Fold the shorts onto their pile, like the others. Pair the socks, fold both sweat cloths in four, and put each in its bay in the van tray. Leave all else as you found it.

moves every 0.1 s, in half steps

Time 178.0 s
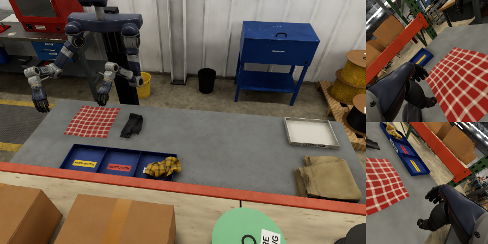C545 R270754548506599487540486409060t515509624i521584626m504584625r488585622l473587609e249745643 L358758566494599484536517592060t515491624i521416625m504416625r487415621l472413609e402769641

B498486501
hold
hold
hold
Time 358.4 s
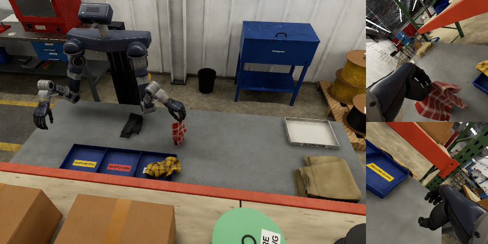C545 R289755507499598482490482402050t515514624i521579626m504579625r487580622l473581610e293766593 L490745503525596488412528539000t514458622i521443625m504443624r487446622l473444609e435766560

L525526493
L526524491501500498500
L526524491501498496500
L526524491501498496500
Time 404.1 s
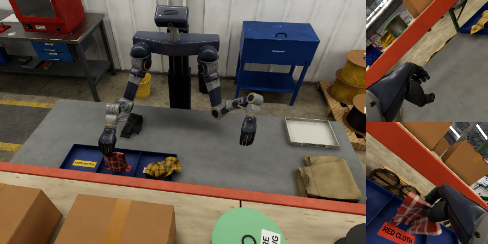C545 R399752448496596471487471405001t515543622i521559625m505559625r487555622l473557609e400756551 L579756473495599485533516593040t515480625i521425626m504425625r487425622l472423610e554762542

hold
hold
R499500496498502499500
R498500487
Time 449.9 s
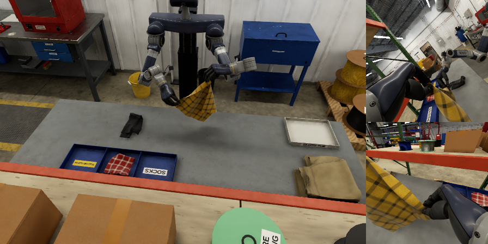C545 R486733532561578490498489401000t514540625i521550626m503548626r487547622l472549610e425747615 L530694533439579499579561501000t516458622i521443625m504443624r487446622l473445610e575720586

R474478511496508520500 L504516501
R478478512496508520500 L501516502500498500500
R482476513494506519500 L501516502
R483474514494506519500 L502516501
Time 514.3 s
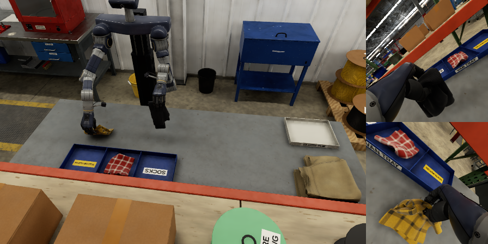C545 R352776514503598517486517403001t514542622i522558625m505559624r487555622l473556609e327735604 L455738527494593463513538592005t517459622i521439625m504440625r487444621l472443609e470763615

B508500500
B509500500
B509500500
B510500500
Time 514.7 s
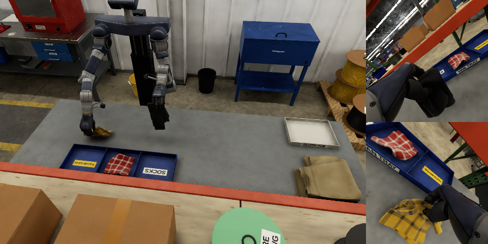C545 R352776510503598517486517403001t514542622i522558625m505559624r487555622l473556609e327735600 L454738524494593463513538592005t517459622i521439625m504440625r487444621l472443609e470763612

B511500500
B512500500
B512500500
B513500500
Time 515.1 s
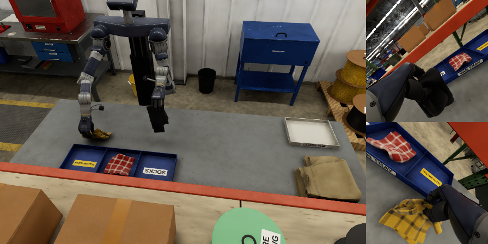C545 R351776505503599517486517403001t514542622i522558625m505559624r487555622l473556609e326735595 L453738518494593463513538592005t517459622i521439625m504440625r487444621l472443609e469763607

B514500500
B514500500
B515501500
B515501500
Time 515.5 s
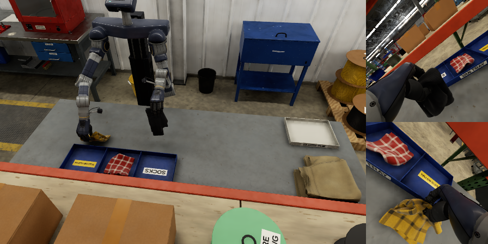C545 R350776499503599517486517403001t514542622i522558625m505559624r487555622l473556609e325735589 L452738512494593463513538592005t517459622i521439625m504440625r487444621l472443609e468763600

B515500500
B516500500
B517500500
B516500500
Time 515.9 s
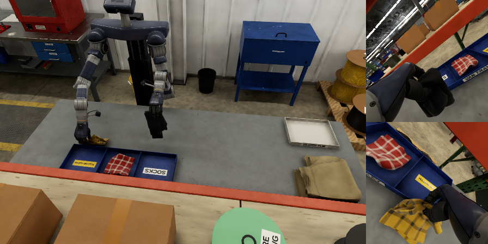C545 R349776492503599517486517402001t514542622i522558625m505559624r487555622l473556609e324735581 L452738505494593463513538592005t517459622i521439625m504440625r487444621l472443609e467763593

B516500500
B517500500
B517500500
B517500500
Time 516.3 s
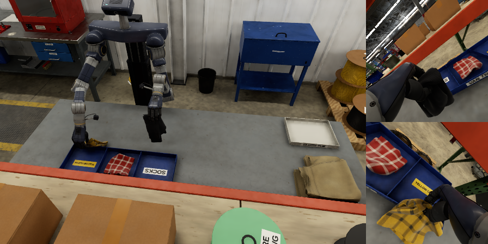C545 R348776484503599517486517402001t514542622i522558625m505559624r487555622l473556609e323735574 L451738498494593463513538592005t517459622i521439625m504440625r487444621l472443609e466763586

B517500500
B517500500
B516500500
B516501500
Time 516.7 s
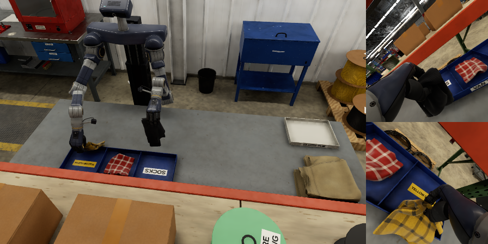C545 R347776477503598517486517403001t514542622i522558625m505559624r487555622l473556609e322735567 L449738490494593463513538592005t517459622i521439625m504440625r487444621l472443609e465763578

B516501500
B516500500
B515500501
B515500500
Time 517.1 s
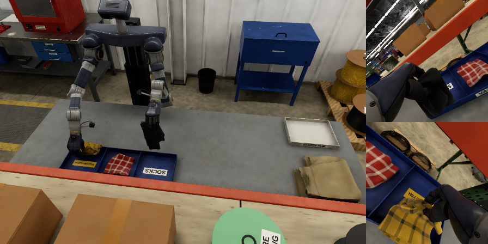C545 R347776470503598517486517402001t514542622i522558625m505559624r487555622l473556609e321735560 L449738483494593463513538592005t517459622i521439625m504440625r487444621l472443609e464763571

B514500500
B514500500
B513500500
B513500500
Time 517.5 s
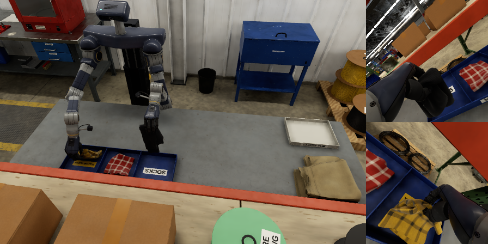C545 R345776464503599517486517402001t514542622i522558625m505559624r487555622l473556609e320735554 L448738477494593463513538592005t516459622i521439625m504440625r487444621l472443609e463763565

B512500500
B511500500
B510500500
B510500500
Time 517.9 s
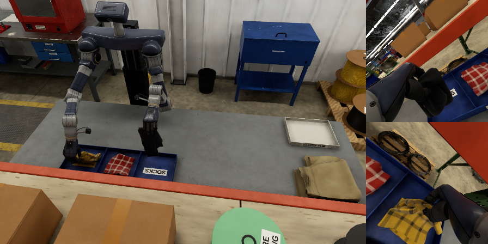C545 R345776459503598517486517402001t514542622i522558625m505559624r487555622l473556609e320735549 L447738472494593463513538592005t516459622i521439625m504440625r487444621l472443609e463763560

B509500500
B508500500
B507500500
B507500500
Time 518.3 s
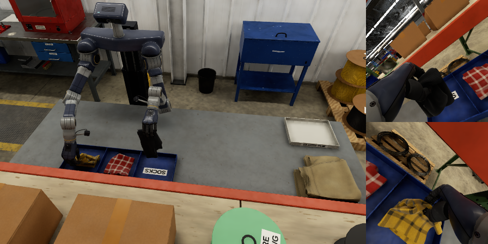C545 R344776455503598517486517403001t514542622i522558625m505559624r487555622l473556609e319735545 L446738468494593463513538592005t516459622i521439625m504440625r487444621l472443609e462763557

B506500500
B504500500
B503500500
B503500500
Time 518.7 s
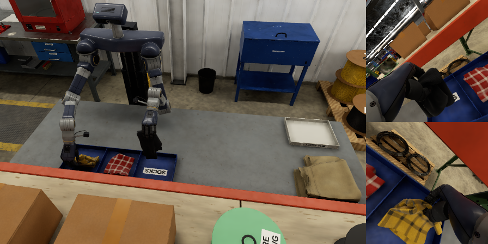C545 R344776453503598517486517402001t514542622i522558625m505559624r487555622l473556609e319735543 L446738466494593463513538592005t516459622i521439625m504440625r487444621l472443609e462763555

hold
hold
hold
hold
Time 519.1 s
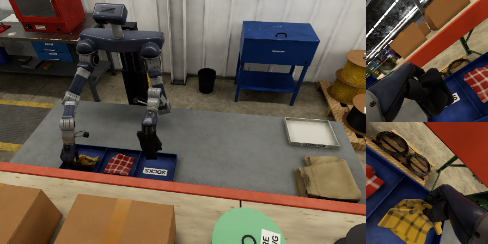C545 R344776453503598517486517402001t514542622i522558625m505559624r487555622l473556609e319735542 L446738466494593463513538592005t516459622i521439625m504440625r487444621l472443609e462763554

hold
hold
hold
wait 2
R500502500
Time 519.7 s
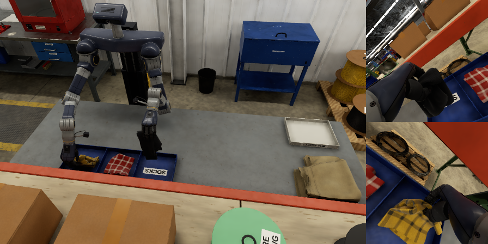C545 R344776453503599517486517402001t514542622i522558625m505559624r487555622l473556609e319735542 L446738466494593463513538592005t516459622i521439625m504440625r487444621l472443609e462763554

R499506496
R500512492
R499514489
R499516489
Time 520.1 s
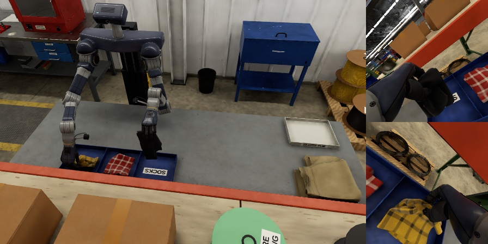C545 R344779450503598517486517403001t514542622i522558625m505559624r487555622l473556609e320734541 L446738466494593463513538592005t517459622i521439625m504440625r487444621l472443609e462763554

R501516490
R500516494
R499518496
R499518496
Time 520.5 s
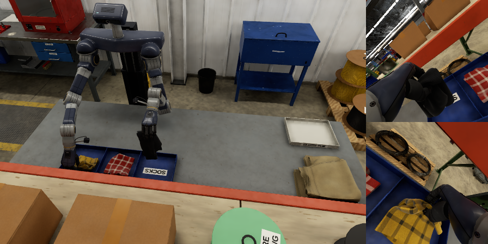C545 R344783448503598517486517403001t514542622i522558625m505559624r487555622l473556609e323733540 L446738466494593463513538592005t517459622i521439625m504440625r487444621l472443609e462763554

R497518495
R499516496
R501512498
R500508500
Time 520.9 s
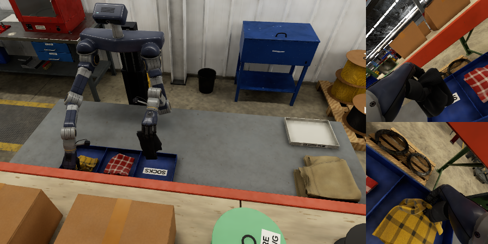C545 R344787447503598517486517403001t514542622i522558625m505559624r487555622l473556609e324733540 L446738466494593463513538592005t517459622i521439625m504440625r487444621l472443609e462763554

R499506502
R499504502
hold
Rr500499500
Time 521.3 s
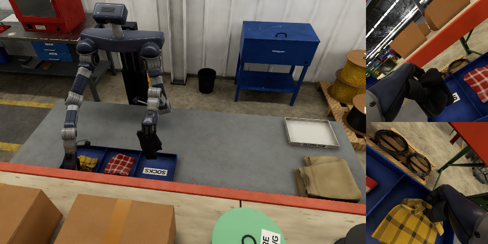C545 R344788447503599516486517402001t514542622i522558625m505558624r487555622l473556609e325733540 L446738466494593463513538592005t517459622i521439625m504440625r487444621l472443609e462763554

hold
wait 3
R499500504500500500500
R498498506498500501500m500496499
R498494508498500501500t502510496i499492497m500497499r500501500l500501500
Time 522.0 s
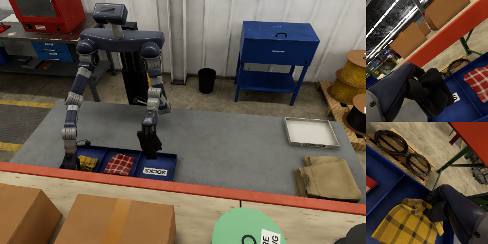C545 R344788447502599515486515402001t514542622i522558625m505559625r487554622l473556609e324734540 L446738466494593463513538592005t517459622i521439625m504440625r487444621l472443609e462763554

R500492508496500501500t501498500i499499499m499500500r500505500l500505500
R499492510491500502500t501491502i499503501m499503501r500508500l500506500
R499492510491500502500t501489502i499505501m500504501r500507500l500507500
R500492508491500502500t500485502i500510501m500508501r500509500l500509500
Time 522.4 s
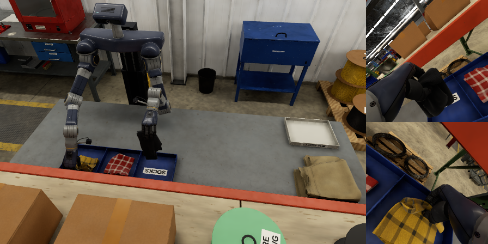C545 R344786448501599510486510402011t515535624i521560625m504561625r487561622l473562609e321738543 L446738466494593463513538592005t517459622i521439625m504440625r487444621l472443609e462763554

R500492508489500501500t500494501i500504500m500503500r500503500l500504500
R500492508489500501500t500490500i500509500m500509500r500509500l500509500
R500494508492500500500t500498500i500502500m500502500r500503500l500503500
R502496507494500500500t500492500i500508500m500508500r500509500l500509500
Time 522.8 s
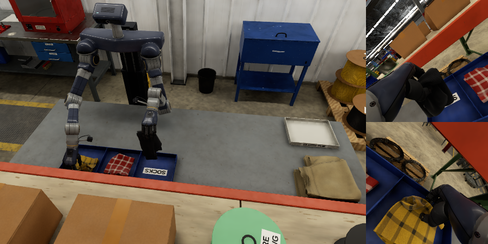C545 R344785449500600503486503401028t515525625i521568626m504568626r487568622l473570610e319741547 L446738466494593463513538592005t517459622i521439625m504440625r487444621l472443609e462763554

R500496506496500501500
hold
hold
hold
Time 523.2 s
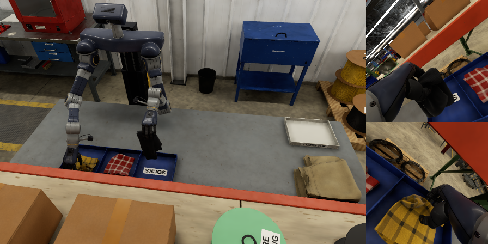C545 R344785449500600501486501401040t515520625i521574626m504574626r487575622l473577610e318742548 L446738466494593463513538592005t517459622i521439625m504440625r487444621l472443609e462763554

hold
hold
R503494505494500500500
R507490510489500501500
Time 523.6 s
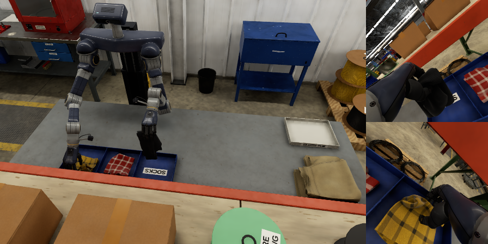C545 R344784449500600499486499401040t515519625i521574626m504574626r487575622l473577610e318743549 L446738466494593463513538592005t517459622i521439625m504440625r487444621l472443609e462763554

R509488513484500504500
R511486514480500503500e489518522
R511486512482500503500
R510488507482500503500
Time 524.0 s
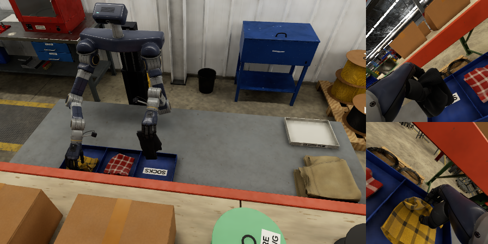C545 R346782451498599488486487402040t515519625i521574626m504574626r487575622l473577610e316747554 L446738466494593463513538592005t517459622i521439625m504440625r487444621l472443609e462763554

R513490506485500502500
R511490505487500500500
R510492501489500501500
R509494496491500502500
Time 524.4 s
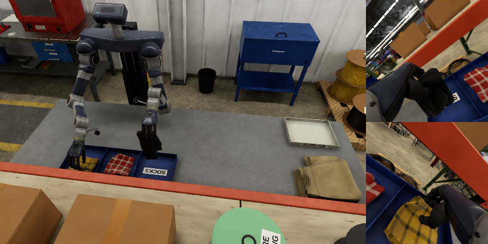C545 R349780451496597476486476404040t515519625i521574626m504574626r487575622l473577610e316751557 L446738466494593463513538592005t517459622i521439625m504440625r487444621l472443609e462763554

R512496493491500502500
R512496487494500500500
R509498482494500500500
R508496479494500500500
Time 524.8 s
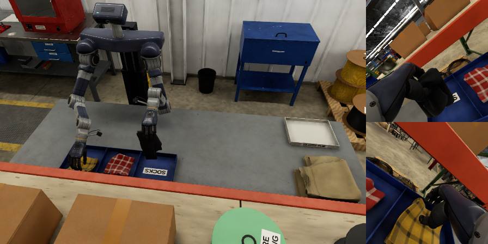C545 R351779448496596471486471405040t515519625i521574626m504574626r487575622l473577610e318750556 L446738466494593463513538592005t517459622i521439625m504440625r487444621l472443609e462763554

R508496479494500500500
R508496479493500502500
R508500481493500502500
R507500483494500500500
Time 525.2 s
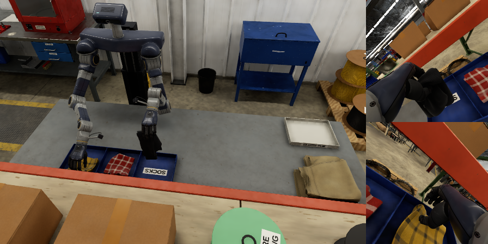C545 R353779443495594467486466407040t515519625i521574626m504574626r487575622l473577610e320749553 L446738466494593463513538592005t517459622i521439625m504440625r487444621l472443609e462763554

R505502483492500500500 Li499512496
R506504481489500501500
R506506481491500502500
R504508485493500502500
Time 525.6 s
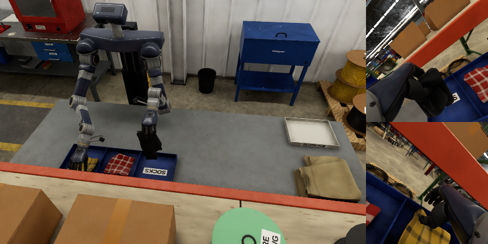C545 R355780438494592461487460409040t515519625i521574626m504574626r487575622l473577610e323748551 L446738466494593463513538592005t516459622i521439625m504440625r487444621l472443609e462763554

R503510488494500500500
R504512493
R503512497
R503512497
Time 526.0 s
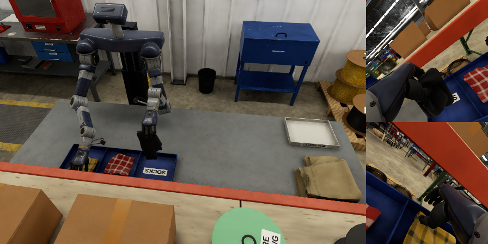C545 R356783435494591458487458410040t515519625i521574626m504574626r487575622l473577610e325748550 L446738466494593463513538592005t516459622i521439625m504440625r487444621l472443609e462763554

R501510498
R500508500
R499504502
hold
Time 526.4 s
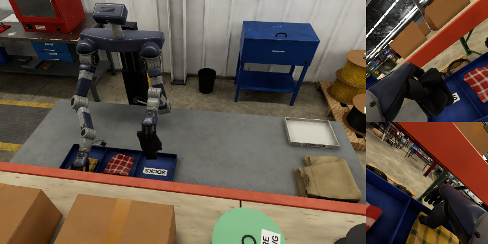C545 R356785434494591458487458410040t515519625i521574626m504574626r487575622l473577610e326748550 L446738466494593463513538592005t516459622i521439625m504440625r487444621l472443609e462763554

hold
R498484506
R497466510502500501500
R494456515504500499500e480490496
